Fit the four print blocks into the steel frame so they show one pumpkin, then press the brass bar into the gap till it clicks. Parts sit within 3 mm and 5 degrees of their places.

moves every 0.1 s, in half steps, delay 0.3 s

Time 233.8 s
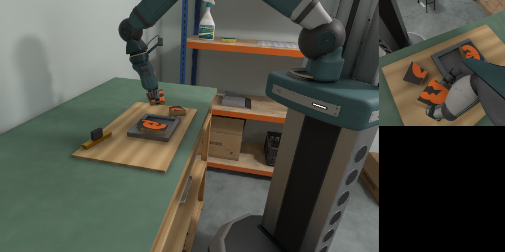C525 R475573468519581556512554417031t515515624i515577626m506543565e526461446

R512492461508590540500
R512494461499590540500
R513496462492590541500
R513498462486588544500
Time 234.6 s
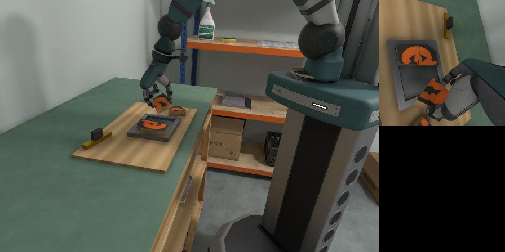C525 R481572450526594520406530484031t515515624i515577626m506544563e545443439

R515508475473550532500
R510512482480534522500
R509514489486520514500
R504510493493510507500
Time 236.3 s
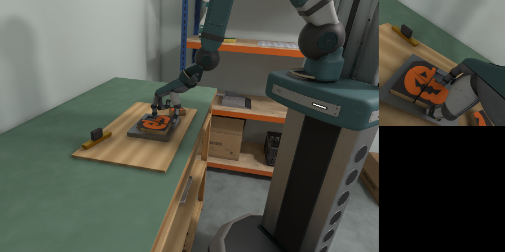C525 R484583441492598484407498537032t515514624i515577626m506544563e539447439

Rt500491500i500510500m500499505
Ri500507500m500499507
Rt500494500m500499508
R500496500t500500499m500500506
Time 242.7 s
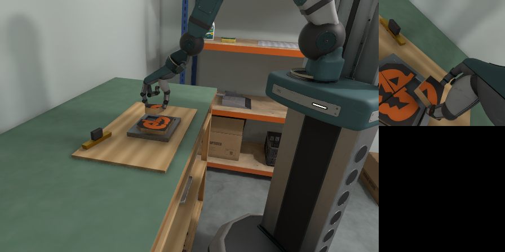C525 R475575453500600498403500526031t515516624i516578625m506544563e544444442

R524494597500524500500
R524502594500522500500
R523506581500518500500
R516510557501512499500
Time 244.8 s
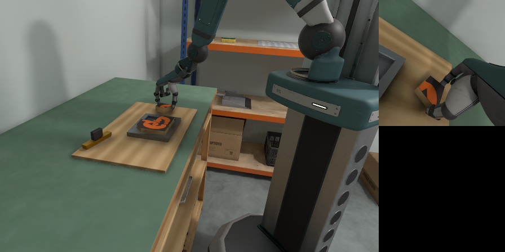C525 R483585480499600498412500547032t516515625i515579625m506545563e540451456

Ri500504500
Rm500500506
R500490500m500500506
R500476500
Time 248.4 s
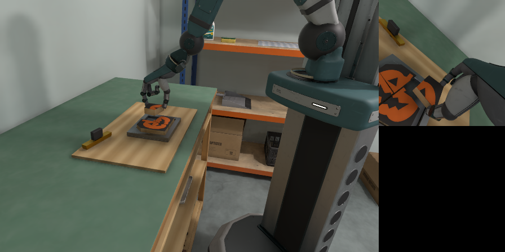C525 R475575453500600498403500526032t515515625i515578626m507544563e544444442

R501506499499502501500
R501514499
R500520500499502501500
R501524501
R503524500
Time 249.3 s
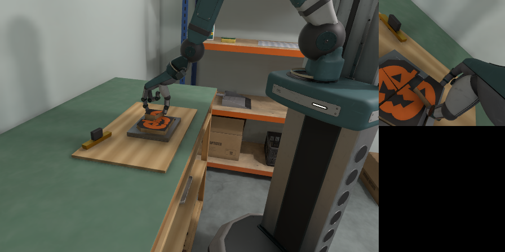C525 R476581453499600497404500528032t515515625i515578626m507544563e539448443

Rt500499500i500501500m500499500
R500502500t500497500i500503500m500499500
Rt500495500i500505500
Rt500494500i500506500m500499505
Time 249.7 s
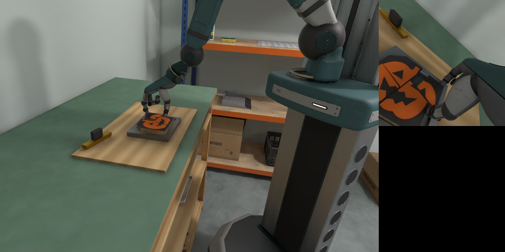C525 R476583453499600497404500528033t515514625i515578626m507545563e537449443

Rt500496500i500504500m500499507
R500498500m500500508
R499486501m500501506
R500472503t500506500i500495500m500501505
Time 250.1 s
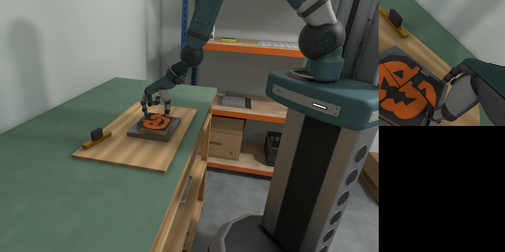C525 R476584453499600497404500528041t515508625i515584626m507543567e537450443

R511468506503498500500t500511500i500489500
R521476510506494497500t500511500i500489500
R525502512507494496500t500510500i500493500
R525524512507494499500t500499500
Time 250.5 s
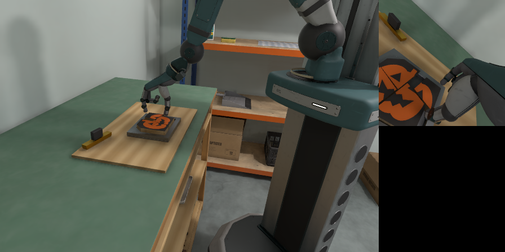C525 R476579454498600498404499527035t515513625i515580626m507544574e541446443

R518530507504496499500t501502499i501494499m500500499
R507522502t500503500i500497500m499500500
R500512494500498500500t500504499i500496499
R497506489t500503500i499500500
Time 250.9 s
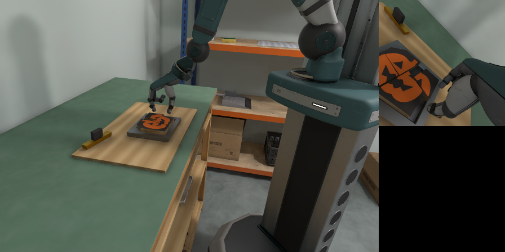C525 R481582456500600502403500523025t515518625i515572626m507544574e541447444

R497504483497500500500t500502500i500497500
R498502480496500501500t501506499i501493499m501500498
R498502480t500509498i501490498m501500497
R497500483497500500500t500499500i500503500m500500501
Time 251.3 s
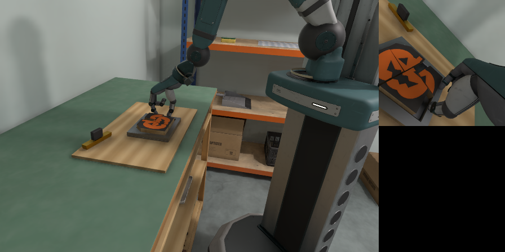C525 R481584454500600501403500522019t515523624i515570625m506544574e539448444

R497500489m500500502
R499498493
R499500496t500496501
hold
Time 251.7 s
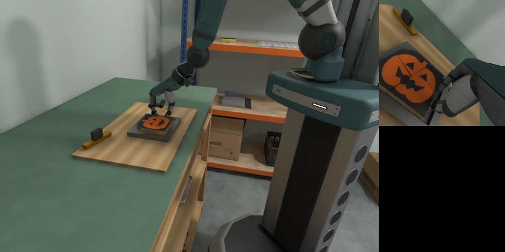C525 R480584451500600499403500522015t515526624i516568625m506544574e538448442

Ri499501501
hold
R500500500t502499500
R501498507500502500500
R504494513500504500500t502500501
R503480511t502501500i501499499
R499466504t500506500i501492499
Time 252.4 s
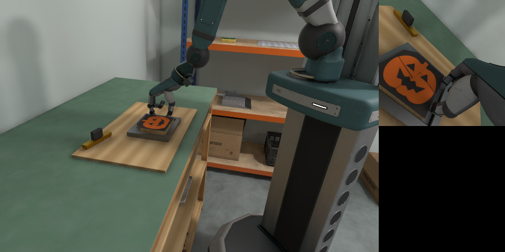C525 R480584451500600499403500523021t515522624i514571626m506544574e539448442

R486458494499500501500t499507500
R471460484497498500500t499506500i500495500
R445468467494496500500t500505500i500496500
R424478451493496501500t500505499i500496500
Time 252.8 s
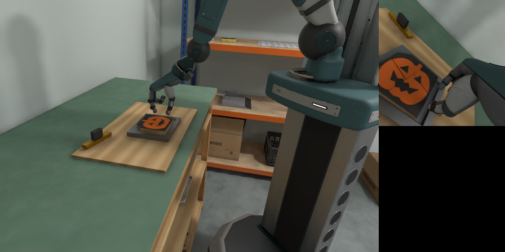C525 R480578452499600499403499524014t516526625i515566625m506544574e543445442

R413486442491496503500t500505499i500495500
R409490440491496503500t500505500i500495500
R411496442493496501500i501496500
R412504443493498501500t500503500
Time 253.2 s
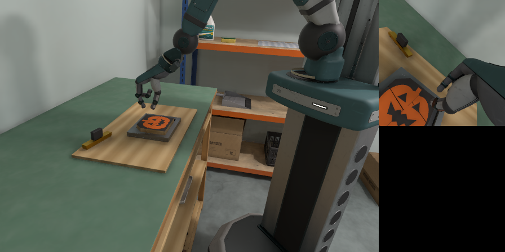C525 R465573443499600494402500521006t515532624i516561625m506544574e541446437

R412512443490500501500i500497499
R416518445491500503500t500506498i500494498m500500498
R430524454493500501500t500502500i500499500m499500500
R447528465t500505499i500497499m500500499
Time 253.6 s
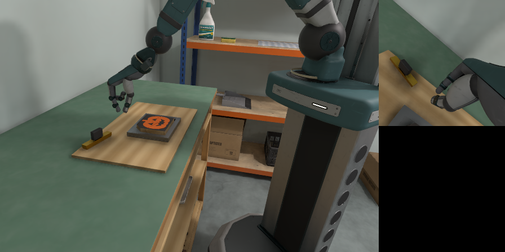C525 R447573431499599488402501520000t515536624i516557625m506544574e532453433

R468526481t501507498i501494498m500500497
R485522490499500501500t500498501i500502501m500500501
R494512497
R499504499m500500502
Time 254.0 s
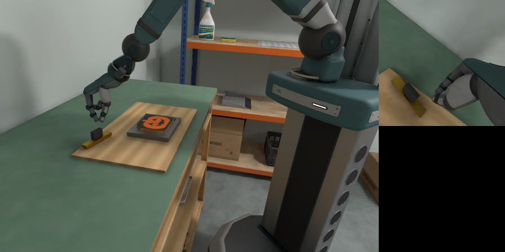C525 R435578424499599485402502520000t516540623i517553624m506544573e524462430

hold
hold
R501512501
R501524501
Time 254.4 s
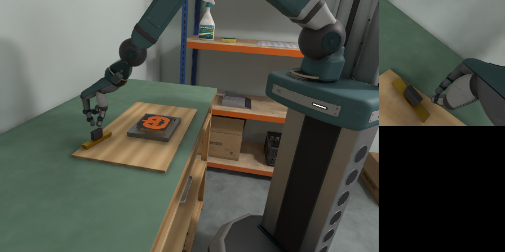C525 R434580423499599485402502520000t515537625i516556625m506544574e523463430

R501530501
R501526501
R501518501
R501512501
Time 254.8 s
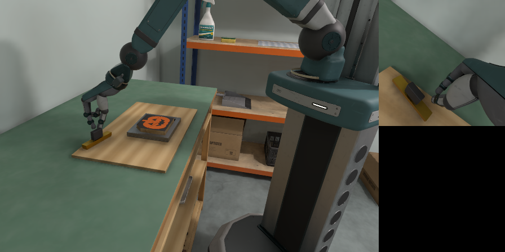C525 R434584423499599485402502520000t515537625i516556626m506544574e522465430

R507506496
R517502492
R527500488500498500500
R533502485500498500500
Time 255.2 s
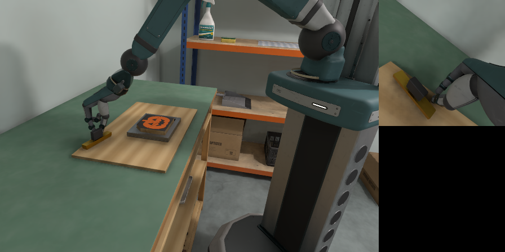C525 R435587423499599485402502520000t515537625i516556626m506544574e521467430

R534502481500496500500
R534500478500496500500
R533500474500494500500
R530500471500494500500t499498500
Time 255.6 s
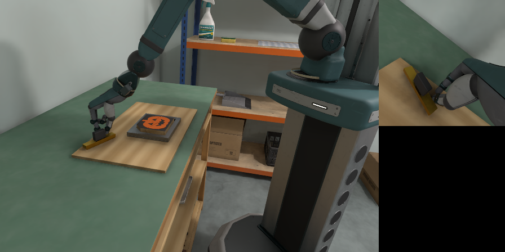C525 R441587420498599484402501518000t515538624i516556626m506544574e523464429

R527500468500494500500
R525500465500494500500
R518500469500494500500
R513500476
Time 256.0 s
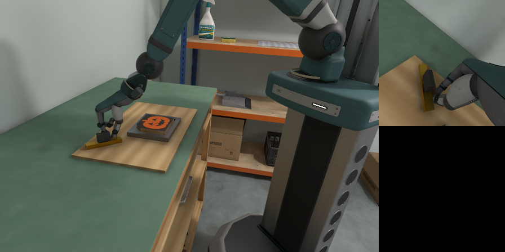C525 R448587415499599484401501514000t515538624i516556626m506544574e525461426

R509500483500496500500t501499500
hold
R501498501500500500500
R498494507499502499500
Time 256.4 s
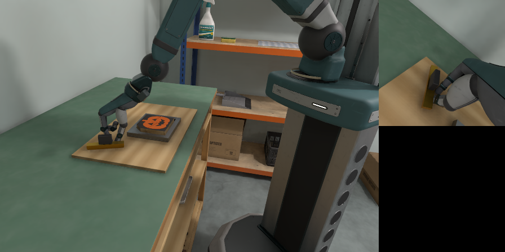C525 R451587410499599484401501510000t514537624i516556626m506544574e526460424

R498480507
R497466503500500500500t500494500i499507500
R494454497503494500500t500482500i499519500
R489448488508488500500t500478500i499523500
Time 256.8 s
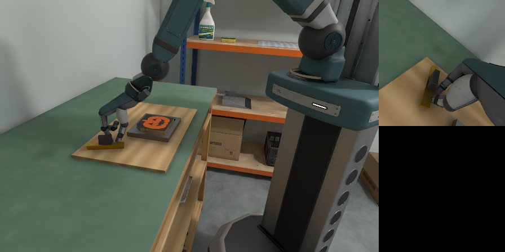C525 R451585410500599484401501511000t515536624i516556626m506544574e527459424

R479456473516476502500
R471474461520466503500
R474492464518470502500
R482504476513478502500
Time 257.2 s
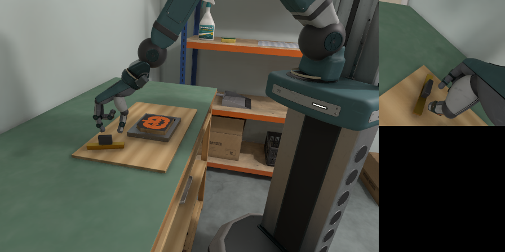C525 R448576408500599490400500501029t515517624i515577626m506544574e531454423

R492506489
hold
R500500497500500500500
hold
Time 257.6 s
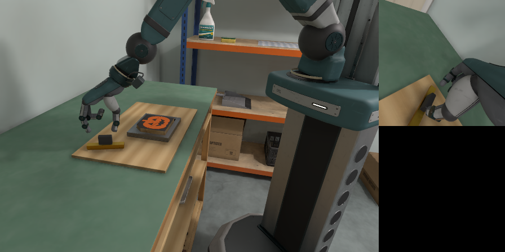C525 R444575403500600500401500485034t515513624i515580626m506544574e529457421

R503500500
R508508503
R515518505
R511526503
R506528500t500507500i500494500
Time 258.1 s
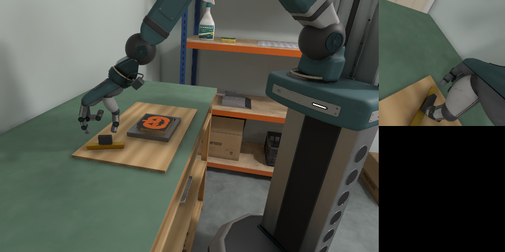C525 R445576403500600500401500485034t515513624i515580626m506544574e529457421

R503524500t500513500i500488500
R501514501i500488500
Rt500501500i500498500
R500502500t501504499i501494498m500500499
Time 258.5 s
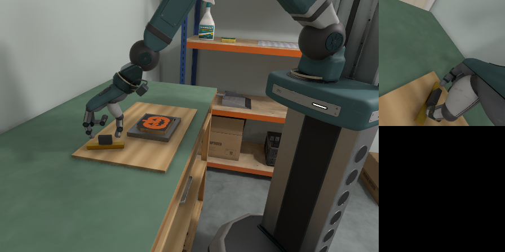C525 R447581403500600500401500485029t515516624i515577626m506544574e527459420

Rt501512497i502486496m500500497
Rt502520495i503480494
R501496501i502481495m500500497
R503482503t501519495i502480495m500500497
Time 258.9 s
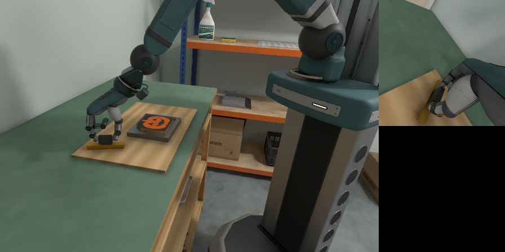C525 R447582403500600500401500485019t515523624i516570625m506544573e527459420

R506464509m500500497
R521450530500504500500m500500497
R539448552500510500500m500500497
R550456569500514500500
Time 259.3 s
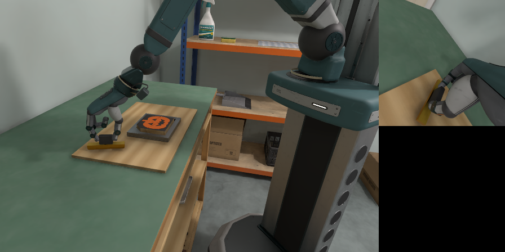C525 R447580404500600500401500485018t515524624i516569625m506544569e529457421

R557470576500514500500m500500497
R558480580500516500500
R558484583500518500500
R558488586500518497500m500501498
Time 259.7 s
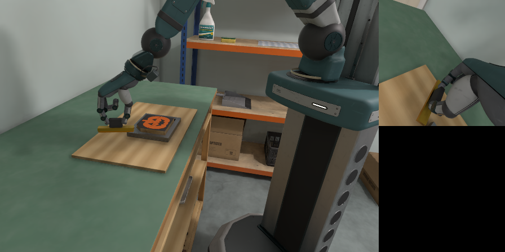C525 R455570415499600500400499492018t515524624i516569625m506544566e539447427

R556494587500520497500
R555502589501520499500
R552508586500520500500
R545510573500518500500
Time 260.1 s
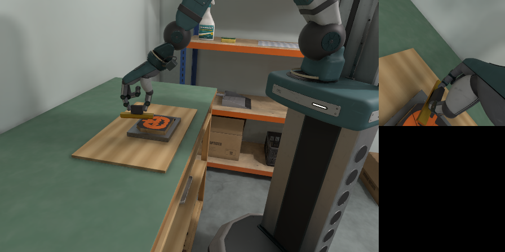C525 R467568431500600499400500505018t515524624i516569625m506544563e547442433

R537514559501514499500
R528516540501510499500
R515516524
R507510513
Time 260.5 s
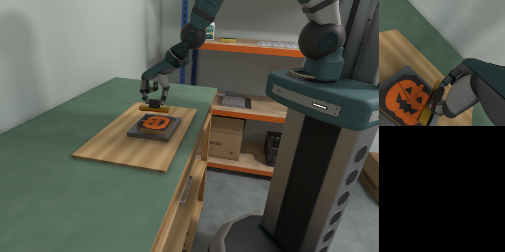C525 R478569447499600499402499519018t515524624i516569625m506545563e549440439

R503504506500502500500
hold
hold
R501506501
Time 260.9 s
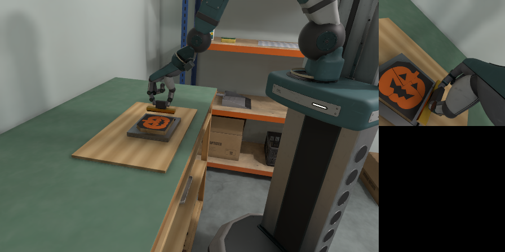C525 R480572451500600500402500522018t515524624i516569625m506545563e548441440

R503516503500502503500
R503524503
R500528500
R500524500
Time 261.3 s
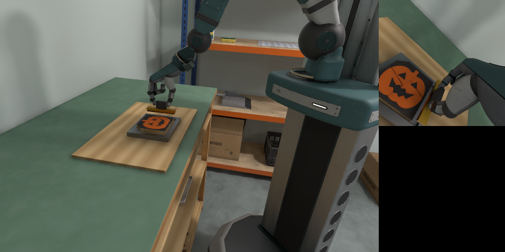C525 R481573451499600500403499523018t515524624i516569625m506545563e547442441

R500518500
R500510500
R500508500
R500508500
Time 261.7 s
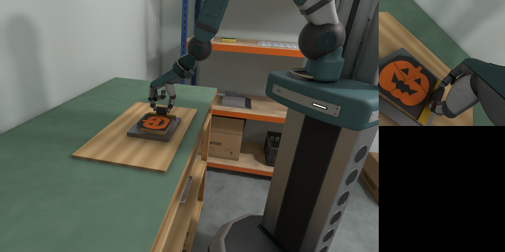C525 R481579451498600499403499523018t515524624i516569625m506545563e542445442

R500508500
R501506499t503519495
hold
hold
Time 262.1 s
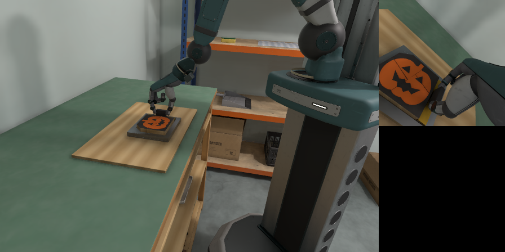C525 R481581451498600499403498523018t515524624i516569625m506545563e541446442

hold
R500500500
R501496501
R501492501
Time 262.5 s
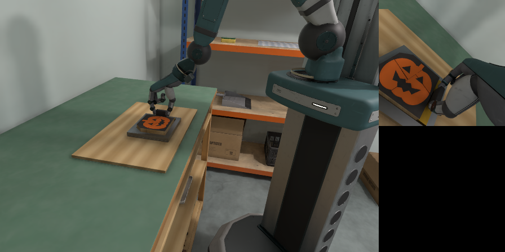C525 R481581451498600499403498523018t515524624i516569625m506545563e541446442

R503492500
R503492500
hold
R500492500
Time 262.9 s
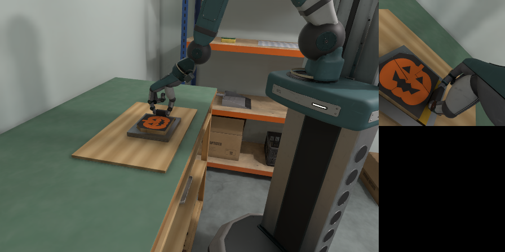C525 R481580451498600499403499523018t516524624i516569626m506545563e542446442

hold
R500494500t502514497i502485496
Rt500505499i500495499
R501496501t500499500i500501500
R501498501t500497500i500503500
R503500500t500496500i500505500
Rt500489500i500511500m500499505
R500498500t500491500i500508500m500499506
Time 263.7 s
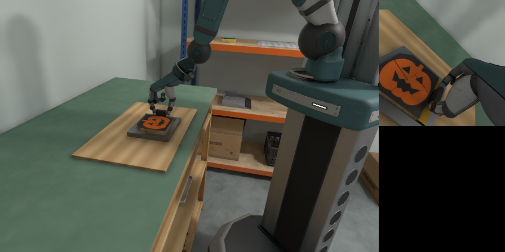C525 R481580451498600499403498523021t515522624i516572626m506545563e542446442

R499482501t500494500m500500506
R500466500t500499500m500500506
R506446500m500500505
R510432502500502500500m500499504
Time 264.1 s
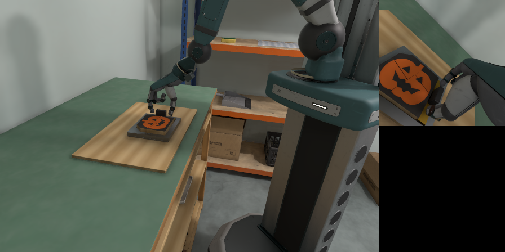C525 R481579452498600499403498523034t515513624i516581626m506544568e543445442

R523430506i500499500m500500502
R538436508500504500500
R552448511500506500500
R562462512500508500500
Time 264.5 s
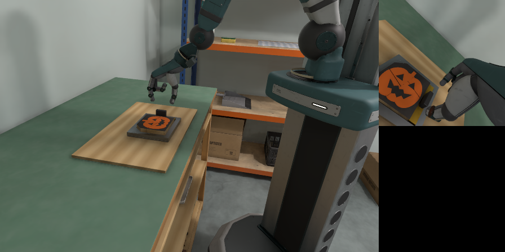C525 R483566452498600499403498524034t515513624i516581626m506543574e555437439

R558480514499508499500
R545494512499508499500
R528504509
R513506507
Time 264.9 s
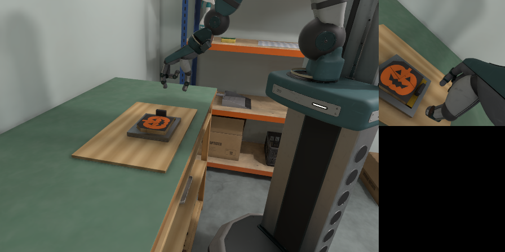C525 R495557454497600499404498529034t515513624i516580626m506544574e570432437

R504504504
hold
hold
R500500500500500500500
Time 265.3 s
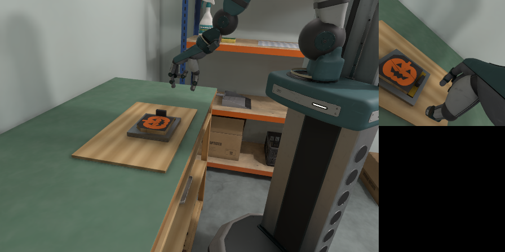C525 R498558455498600499405498531034t515513624i516580626m506544574e572431437

hold
hold
hold
hold
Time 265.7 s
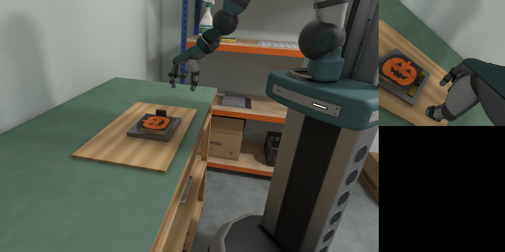C525 R499558455498600499405498531034t515513624i516580626m506544574e572431437

hold
hold
hold
hold
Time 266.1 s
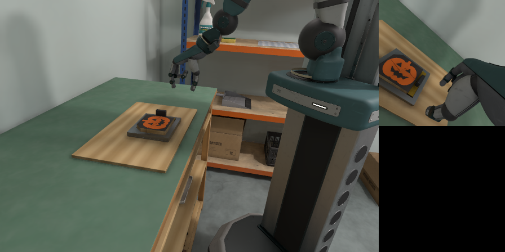C525 R499558455498600499405498531034t515513624i516580626m506544574e572431437

done
